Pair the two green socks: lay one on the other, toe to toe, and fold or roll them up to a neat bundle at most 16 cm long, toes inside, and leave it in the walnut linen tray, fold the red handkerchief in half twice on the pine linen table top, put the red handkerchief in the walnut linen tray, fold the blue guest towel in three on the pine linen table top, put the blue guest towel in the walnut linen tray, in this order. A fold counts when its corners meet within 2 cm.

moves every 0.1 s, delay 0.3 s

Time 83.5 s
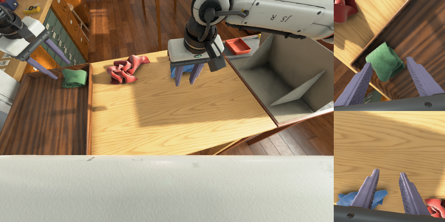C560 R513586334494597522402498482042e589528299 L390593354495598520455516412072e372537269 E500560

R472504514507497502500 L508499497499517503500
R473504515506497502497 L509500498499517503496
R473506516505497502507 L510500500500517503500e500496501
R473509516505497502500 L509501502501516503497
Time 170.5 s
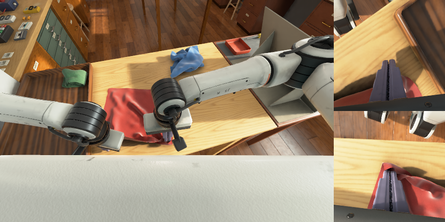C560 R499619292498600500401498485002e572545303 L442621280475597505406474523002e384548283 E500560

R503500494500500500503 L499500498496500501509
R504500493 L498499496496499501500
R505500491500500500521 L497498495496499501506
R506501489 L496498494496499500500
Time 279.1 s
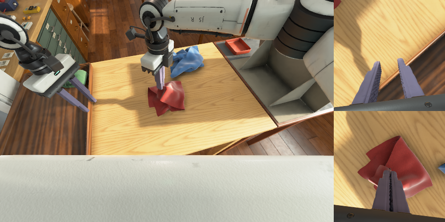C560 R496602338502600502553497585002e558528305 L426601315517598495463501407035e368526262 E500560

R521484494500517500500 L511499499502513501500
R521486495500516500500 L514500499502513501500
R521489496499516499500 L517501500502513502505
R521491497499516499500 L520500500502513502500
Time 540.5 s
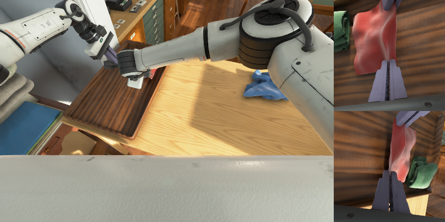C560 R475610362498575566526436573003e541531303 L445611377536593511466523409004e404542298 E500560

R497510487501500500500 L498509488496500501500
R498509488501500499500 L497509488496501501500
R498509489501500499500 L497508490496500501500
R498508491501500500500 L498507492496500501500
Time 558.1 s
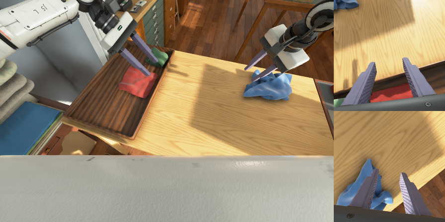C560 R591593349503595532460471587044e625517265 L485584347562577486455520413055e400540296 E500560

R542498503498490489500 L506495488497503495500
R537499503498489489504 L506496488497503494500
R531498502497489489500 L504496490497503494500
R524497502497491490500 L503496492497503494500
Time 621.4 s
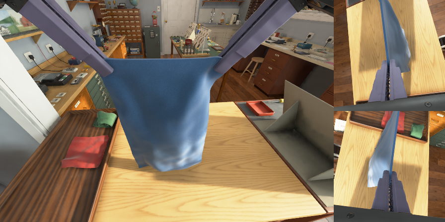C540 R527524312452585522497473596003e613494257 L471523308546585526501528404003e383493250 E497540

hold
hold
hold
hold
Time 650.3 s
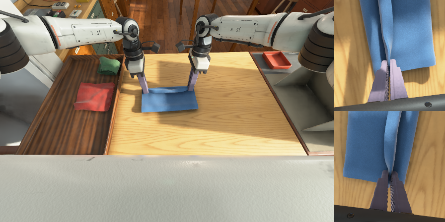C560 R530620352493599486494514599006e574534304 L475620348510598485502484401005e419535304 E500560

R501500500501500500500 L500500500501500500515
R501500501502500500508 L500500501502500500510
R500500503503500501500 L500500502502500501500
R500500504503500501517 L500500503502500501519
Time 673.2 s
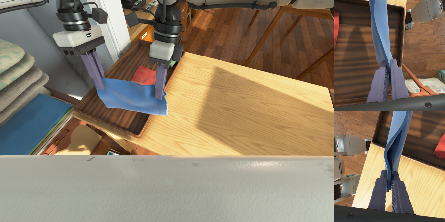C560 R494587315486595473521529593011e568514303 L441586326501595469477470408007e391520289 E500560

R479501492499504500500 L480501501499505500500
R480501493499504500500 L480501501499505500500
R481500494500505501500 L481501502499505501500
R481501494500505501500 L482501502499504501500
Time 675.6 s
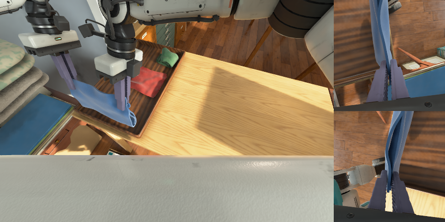C560 R465590306480594473539533586011e547517303 L415590328494594465458466416007e385523284 E500560

R501512503 L500512503499501501500
R501511503 L500511504
R502509505 L501510505
R503508507 L503508507
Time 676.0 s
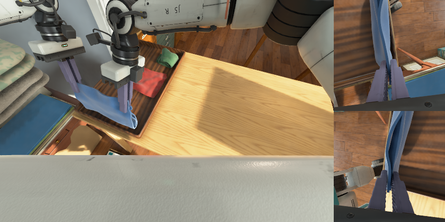C560 R465596307479594473539534586011e547520304 L415596329494593464459465416007e386525286 E500560

R504508510 L504507510
R505507512 L505506512
R505506512 L506507511
R505507511 L505508511
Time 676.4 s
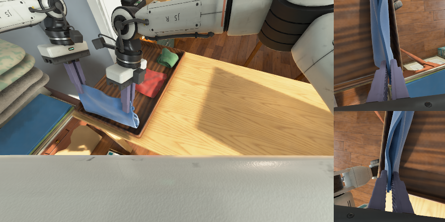C560 R466600310479594473539534586011e547523304 L416600332493593464459464416007e388527288 E500560

R504508510 L505509511
R504509511 L505509511501500499500
R504511510500500499500 L504510510
R504511509 L504511510
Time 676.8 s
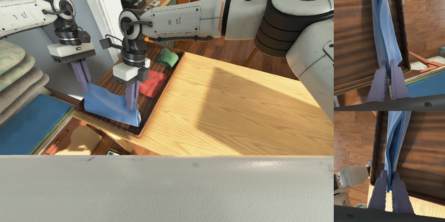C560 R468603315479594473539534586011e547525304 L418603337493593464458464416007e393529292 E500560

R504510508501500500500 L504510508501501500500
R504508507501501500500 L503507506
R503504504 L501503504501500500500
hold
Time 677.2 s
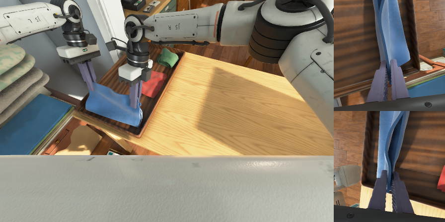C560 R470607319480594473539533586011e546529304 L420608341494593464458465416007e398532295 E500560

R500500500
hold
hold
hold
hold
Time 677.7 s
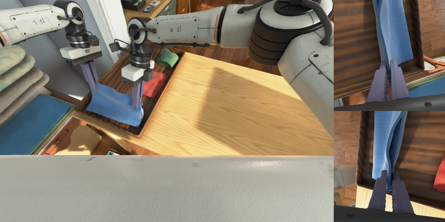C560 R471609320479594474539533586011e546530305 L421609343494594465459466416007e400533296 E500560

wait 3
R502503504 L501504502
R503507507501500500500 L502507505501501499500
R504510509 L502509507
R504511510 L502510508
R503511509500500499500 L503511507501500500500
R503510508501500499500 L503511506
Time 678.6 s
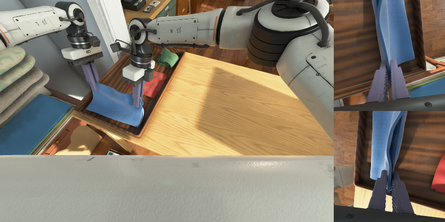C560 R471610322479594474539532586011e546531304 L421610344494594466458467415007e400534297 E500560

R502510506502501499500 L502510505502501500500
R501510505 L501510504
R501510504501500499500 L501510503502500499500
R502510504502500499500 L502510503
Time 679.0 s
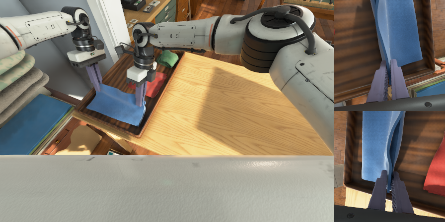C560 R473615326480595475539531587011e544534304 L422615347495594467458468415007e404537299 E500560

R502508504 L502508502502500499500
R502506503 L502506502
R500504501501500499500
L500502501
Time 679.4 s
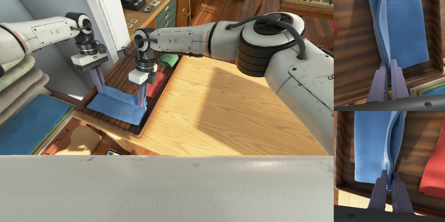C560 R473619328481595477540529587010e543537304 L423619348495595469458470414007e405539299 E500560

R500501500
hold
hold
hold
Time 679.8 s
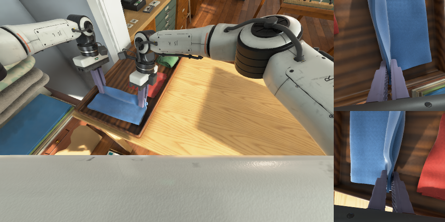C560 R474621328482596478540528587011e543537304 L423621349496595470458471414007e405540299 E500560

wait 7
R500502500501500500500 L500502500502500499514
R500502501502500499514 L500502501502500499509
R501502502504500498506 L501502502503500498500
R501502503505500498513 L501503504505500497516
R502502504506501498500 L501503504506500497500e487494494
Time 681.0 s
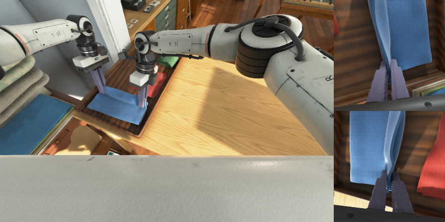C560 R474621328482596479540527588011e543537304 L423621348496596471458472414007e404539299 E500560

R501500504506501498505 L501501504506500498514
R502500504505500497500 L501500503506500498500
R502500504505500497507e495489499 L501500504505500497506
R502500504505500498500 L502500504505500497500
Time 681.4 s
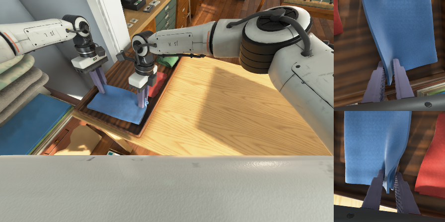C560 R474621329485598486541519589030e544534304 L424620350499597477457479412022e401537297 E500560

R501499504506500498507 L503500503505500498507
R501499504506500498500 L502500503506500498500
R501499503505499498506 L501499503506500497506
R502499504505500497500 L501499504505500497500
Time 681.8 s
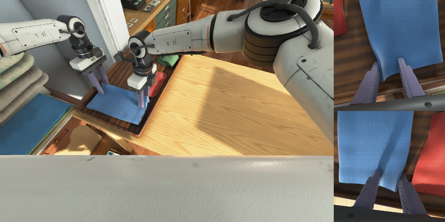C560 R475620331488599494542511590044e543530304 L424620351503599485456488411044e396536294 E500560

R502499503505500498500 L502499504505500498500
R501499503504500499500 L501499502504500498500
R501500502502500499500 L500499501
R500501500501500499500
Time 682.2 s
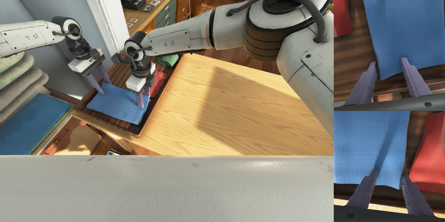C560 R476620332492600502542502591050e542527303 L425620352506600493456497410050e392535291 E500560

R500501500501500499505 L500501500501500500505
R500500500 L500500500
R500500500500500500500 L500500500500500500500
L500500500
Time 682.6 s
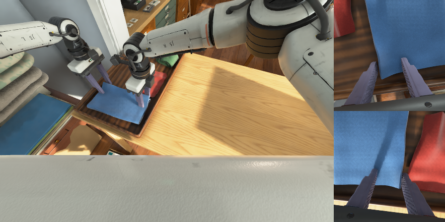C560 R476620333493600505542498591050e541525303 L425620353508600496456500410050e390535290 E500560

R500500500500500500497 L500500500500500500497
L500500500500500500500
hold
hold
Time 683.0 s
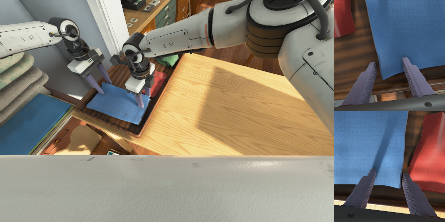C560 R476620333493600505542498591055e541525303 L425620353508600497456501410055e389535289 E500560

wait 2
R500497500499500501500 L500497500499500500500
R499494500498500501504 L499494499
R500491500 L500491500499500501505
R500490499499500500500 L500490500
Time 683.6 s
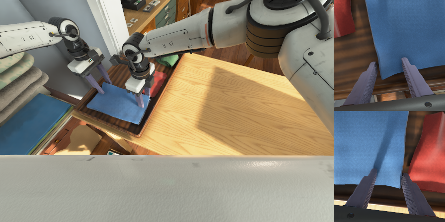C560 R476620333494600505541498591052e541525303 L425620353508600497456501410052e389535289 E500560

R501489500499500501500 L501490501498500501500
R501489501498500501500 L501490501498500501497
R501489501496500501500 L501490502497500501500
R502490501495500502500 L500490503495500502500
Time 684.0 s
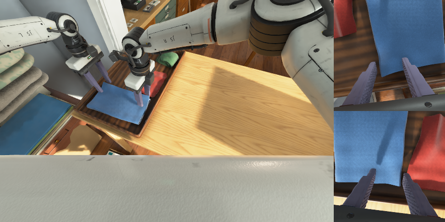C560 R476616333493600503542500591056e542524303 L425616353507600495456499410057e390533290 E500560

R503491502495500503503 L501490504494500503500
R504491503494500503500 L503490505494500502500
R503492503494500502500 L502491504495500502500
R502494502495500502500 L500493503495500503500
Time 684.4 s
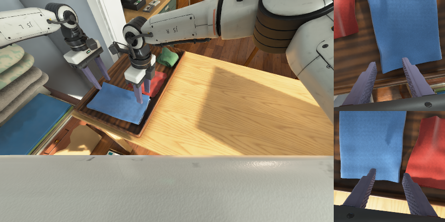C560 R477612333490600498541506591056e544523304 L425612354505599490456493410054e394532293 E500560

R501497501497500501495
L501499500
hold
R500500500500500500505 L500500500500500500500
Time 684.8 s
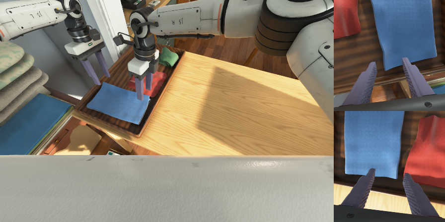C560 R478608334487599490541515590059e546525304 L426608356501598482456484411054e402531297 E500560

hold
hold
hold
R501499499501493499504 L498499500500493501504
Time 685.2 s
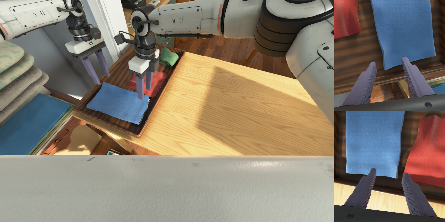C560 R478608334486598489541516590054e546525304 L426608356501598481456483412054e403531298 E500560

R502497497503485499508 L497498500501486502509
R502496496503482499500 L495497500502483503500
R503497496503482498505 L495497500502483503513
R503497496503482498500 L496496500502483503500
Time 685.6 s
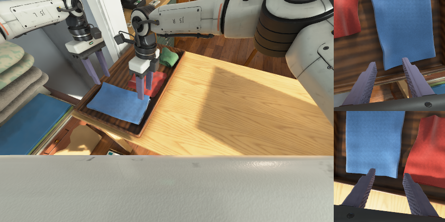C560 R478608334487599489537515592058e546525304 L426608356501598481460483410054e402531298 E500560

R503496495503482499504 L495495499501483503504
R503496494503483499500 L495495499501483502500
R504496494503483498504 L495496499501483502504
R503495494502483498500 L494496499502483503500
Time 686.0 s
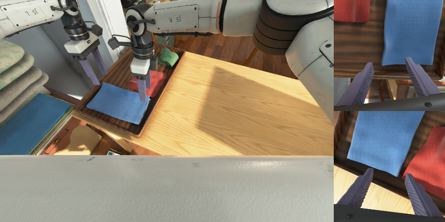C560 R479606334492599491511510599067e545524304 L424606356501599484485484402067e399530296 E500560

R503495494502482499504e499492499 L493495499502483503504
R504496494503482499500 L493494499501484503500
R504496494503483498504 L493495499501484503505
R504495494503483498500 L494495499501483503500
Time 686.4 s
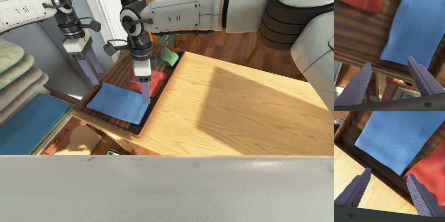C560 R481604332496600494485506599075e545522304 L422604356501599486512486402075e396528294 E500560

R503495494502483499504 L493495499502483503504
R504495494502483499500 L493496499502484503500
R504496493503482498505 L493496499501484502504e496493496
R503496494503482498500 L493496499501483502500
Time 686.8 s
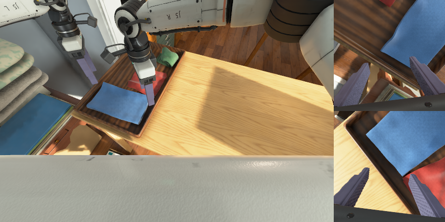C560 R482602330500600498459502591083e546518303 L419602355500599488537489408084e394527292 E500560

R503497494503483498504 L493497499502483503504
R503498494503483499500 L493499498501483503500
R503499494502482499504 L494498499501483503504
R503499495502482498500 L494498499502484503500
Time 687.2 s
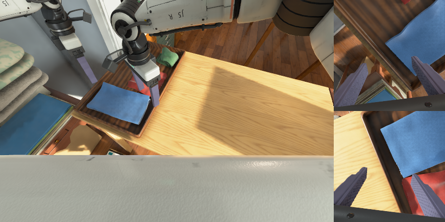C560 R483600327502600502436500577092e548515303 L416600355499600491559493420092e391524290 E500560

R503499494503483498500 L494499499501484503503
R502499494503483500500 L494500498499483501500
R502500495503483501505 L495500498498483500500
R502500495503483500500 L495500497497483500500
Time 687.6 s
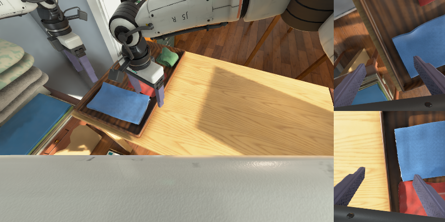C560 R484599325503600507418498557100e549514303 L413599355496600492578498438100e390523289 E500560

R501500493503482500503 L494500497496483500505
R502500493503482501500 L494501497496483499500
R503500495503483501500 L495501498497484499500
R502500494503483501500e508494499 L495500498497484500500
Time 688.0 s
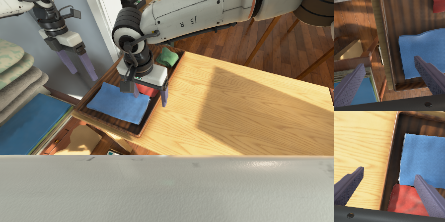C560 R484599323500599513406496534105e553512302 L410599354497599489592498460103e390524289 E500560

R501500493503483501505 L494501498497483500505
R502501493503482501500 L493501498497483499500
R502502493503482500500 L494501498497483499500
R502501493503483500500 L495500498496483500500
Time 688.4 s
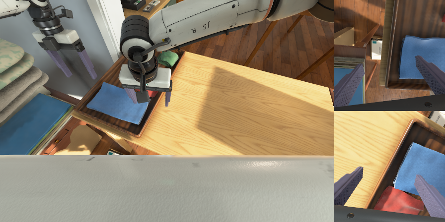C560 R484599320495598517400494507108e557511302 L407600353502599483599495485108e391525290 E500560

R501501493503483501505 L495500498496483500505
R502501494503483501500 L495501498497483499500
R502501493503482501500 L495501498497484499500
R502501493503482501500 L495500498497484499500
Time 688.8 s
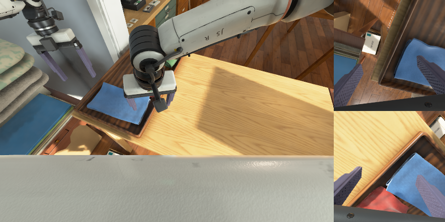C560 R484599317489597520402493480113e561510302 L404600352508598480599495511113e391527291 E500560

R501501494503483501505 L496500499497483500505
R501501495503483501500 L496500499496483500500
R501501495503483501500 L496500499496483499503
R501501495503483500500 L496501499497483499500
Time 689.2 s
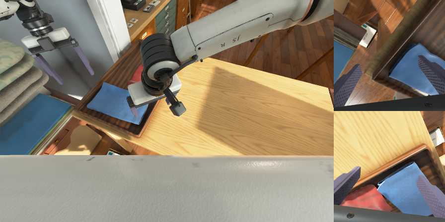C560 R484600314482596520412493454118e566510302 L402601352515596478593494536118e391528291 E500560

R500500495504482501505 L496501499497483500500
R500500495504482501500e509498498 L498500499497483500500
R500500496503484501500 L499500500497485499500
R500500498501491500500 L499500500498491499500
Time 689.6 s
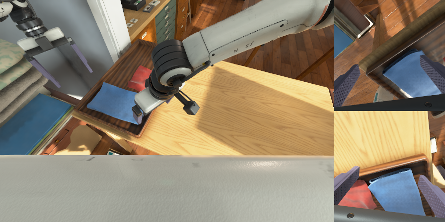C560 R484600311476595520427495432123e570511301 L399601351521595477580496560126e391529290 E500560

R500500500500497500500 L500500500499497500500
L500500500
hold
R499501500500500499495 L501501500500500500497
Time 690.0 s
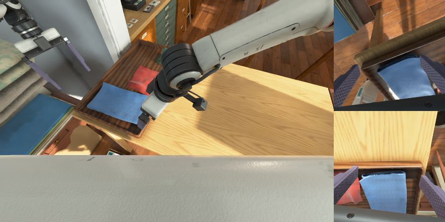C560 R484600309470594518444498417128e574511301 L398601351527594478566498575126e390530290 E500560

R496503504500498497500 L505503499502497502500
R493505508500496495489 L509505497504494504492
R491506510500495493500 L513506496505492504500
R490506511500494493484 L516506495505492504495e483491482
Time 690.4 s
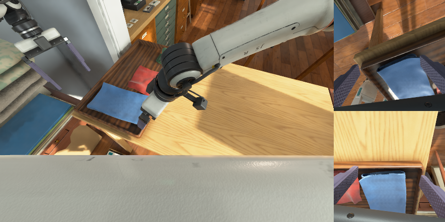C560 R484600309471594517444498417128e573511301 L398601351527594478566499575126e390530290 E500560

R489506513500494494500 L517508494505492504500
R488507514501495494494 L517508494505492504495
R489508512501495493500 L516509495505493503500
R490509511500495493500 L514509495505493503500
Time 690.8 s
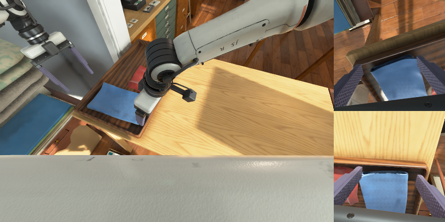C560 R480603313478596515451502413112e565512302 L404604349522597487557498582113e382527283 E500560

R492510511500496495500 L512510496504494503500
R493511510501497496500 L511510497503495502500
R493511509501497496500 L510511497502496502500
R492511507500497496500 L509512497502496502500
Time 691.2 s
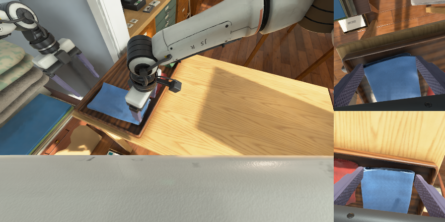C560 R475607318487598514458507409106e555516303 L411608346517598497548494588108e378526278 E500560

R494510506500497497500 L507511498503496503500
R496508504501497497500 L505508498503496502500
R498504502501498498500 L503504499
R499501501 L501501500500499500500
